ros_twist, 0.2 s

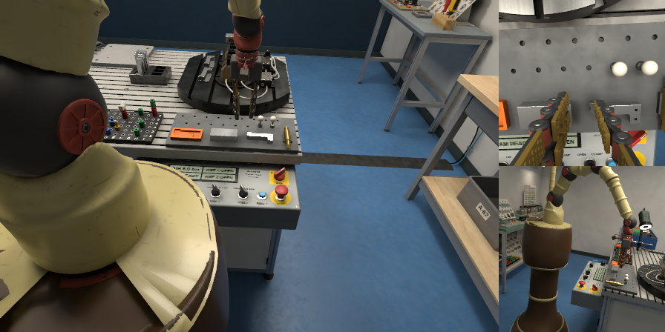R 546 -327 1003, 0 1 -100, -23 -97 -1, 32. Base. Camera -250 -154 1505, 72 -18 -67, -21 -98 4

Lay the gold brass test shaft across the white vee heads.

twist: {linear: {x: -0.081, y: -0.207, z: 0.001}, angular: {x: 0.00, y: 0.00, z: 0.00}}
gripper: {position: 0.032}
cmd_vel: {linear: {x: 0.000, y: 0.000}, angular: {z: 0.00}}
